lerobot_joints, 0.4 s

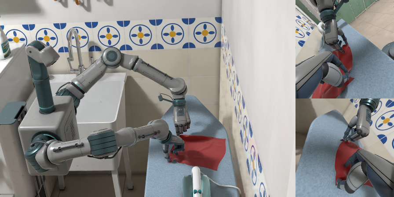R joints 116 19 57 94 91 38 -171, 554 70 898, 2 -6 -100, 60 80 -3, 22, tips 15 19 122, 15 75 123, 6 36 87, -8 32 78, -18 33 71. L joints 132 30 20 79 14 -66 -72, 578 208 920, -1 9 -100, -13 99 9, 0, tips 15 -42 121, 17 -56 121, 7 -32 70, -8 -29 64, -17 -31 57. Torso joints 757. Camera 621 -1488 2081, -9 87 -49, 100 7 -6
{"right_j1.pos": 115.8, "right_j2.pos": 18.7, "right_j3.pos": 56.9, "right_j4.pos": 93.6, "right_j5.pos": 90.8, "right_j6.pos": 38.1, "right_j7.pos": -171.4, "right_grip.pos": 24, "right_thumb_x.pos": 15.2, "right_thumb_y.pos": 18.8, "right_thumb_z.pos": 122.0, "right_index_x.pos": 15.0, "right_index_y.pos": 75.5, "right_index_z.pos": 122.8, "right_middle_x.pos": 6.0, "right_middle_y.pos": 36.1, "right_middle_z.pos": 87.0, "right_ring_x.pos": -8.3, "right_ring_y.pos": 31.7, "right_ring_z.pos": 78.0, "right_little_x.pos": -18.4, "right_little_y.pos": 32.5, "right_little_z.pos": 70.5, "left_j1.pos": 131.9, "left_j2.pos": 30.4, "left_j3.pos": 19.8, "left_j4.pos": 79.5, "left_j5.pos": 14.5, "left_j6.pos": -65.6, "left_j7.pos": -71.7, "left_grip.pos": 0, "left_thumb_x.pos": 15.3, "left_thumb_y.pos": -42.1, "left_thumb_z.pos": 120.6, "left_index_x.pos": 16.7, "left_index_y.pos": -56.1, "left_index_z.pos": 121.0, "left_middle_x.pos": 6.9, "left_middle_y.pos": -32.1, "left_middle_z.pos": 69.8, "left_ring_x.pos": -7.7, "left_ring_y.pos": -28.5, "left_ring_z.pos": 64.0, "left_little_x.pos": -17.3, "left_little_y.pos": -30.9, "left_little_z.pos": 56.5, "t1.pos": 756.9}

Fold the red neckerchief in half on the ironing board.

{"right_j1.pos": 115.4, "right_j2.pos": 18.5, "right_j3.pos": 56.6, "right_j4.pos": 93.5, "right_j5.pos": 90.4, "right_j6.pos": 37.6, "right_j7.pos": -170.9, "right_grip.pos": 24, "right_thumb_x.pos": 15.2, "right_thumb_y.pos": 18.5, "right_thumb_z.pos": 122.1, "right_index_x.pos": 14.5, "right_index_y.pos": 75.6, "right_index_z.pos": 122.7, "right_middle_x.pos": 6.0, "right_middle_y.pos": 36.0, "right_middle_z.pos": 87.1, "right_ring_x.pos": -8.3, "right_ring_y.pos": 31.6, "right_ring_z.pos": 77.6, "right_little_x.pos": -18.1, "right_little_y.pos": 32.8, "right_little_z.pos": 71.1, "left_j1.pos": 131.9, "left_j2.pos": 30.4, "left_j3.pos": 19.8, "left_j4.pos": 79.4, "left_j5.pos": 14.5, "left_j6.pos": -65.6, "left_j7.pos": -71.7, "left_grip.pos": 0, "left_thumb_x.pos": 16.6, "left_thumb_y.pos": -49.8, "left_thumb_z.pos": 117.8, "left_index_x.pos": 18.0, "left_index_y.pos": -47.9, "left_index_z.pos": 118.5, "left_middle_x.pos": 6.9, "left_middle_y.pos": -32.1, "left_middle_z.pos": 69.6, "left_ring_x.pos": -7.9, "left_ring_y.pos": -28.6, "left_ring_z.pos": 63.0, "left_little_x.pos": -16.0, "left_little_y.pos": -31.0, "left_little_z.pos": 57.7, "t1.pos": 756.9}
